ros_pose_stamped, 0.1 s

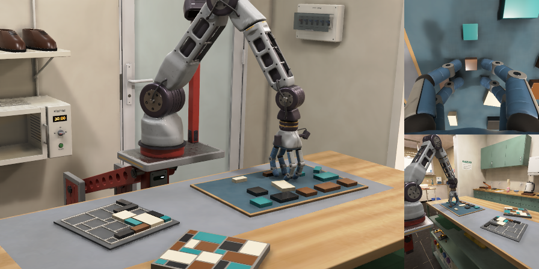R 718 194 25, 0 0 -100, 100 -4 0, 31, tips 18 -24 147, 18 23 147, -18 23 147, -18 -23 147. Camera 1945 -1087 570, -77 59 -23, 60 80 2
pose: {position: {x: 0.7180, y: 0.1944, z: 0.0249}, orientation: {x: -0.722, y: -0.691, z: 0.000, w: 0.001}}
gripper: {position: 0.0311}
thumb: {thumb_x: 0.0182, thumb_y: -0.0238, thumb_z: 0.1466}
index: {index_x: 0.0184, index_y: 0.0232, index_z: 0.1465}
middle: {middle_x: -0.0184, middle_y: 0.0230, middle_z: 0.1465}
ring: {ring_x: -0.0184, ring_y: -0.0230, ring_z: 0.1466}

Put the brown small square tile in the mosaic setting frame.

pose: {position: {x: 0.7180, y: 0.1942, z: 0.0250}, orientation: {x: -0.722, y: -0.691, z: 0.000, w: 0.001}}
gripper: {position: 0.0245}
thumb: {thumb_x: 0.0182, thumb_y: -0.0193, thumb_z: 0.1467}
index: {index_x: 0.0184, index_y: 0.0192, index_z: 0.1465}
middle: {middle_x: -0.0184, middle_y: 0.0190, middle_z: 0.1465}
ring: {ring_x: -0.0184, ring_y: -0.0185, ring_z: 0.1466}
